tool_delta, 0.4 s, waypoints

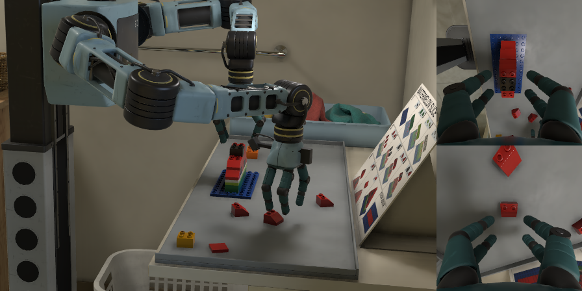R 153 501 1432, 0 100 0, 54 0 84, 45, tips 19 -31 131, 19 31 131, -19 31 131, -19 -31 131. L 63 432 1700, 1 100 0, 99 -1 -15, 55, tips 19 35 131, 19 -36 131, -19 -35 131, -19 36 131. Base. Camera 559, 1 26 97, 100 -3 0

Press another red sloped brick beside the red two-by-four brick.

R500500500500500500501t500500500i500500500m500500500r500500500 L499500496500500500501t500500500i500500500m500500499r500500500 B500500500
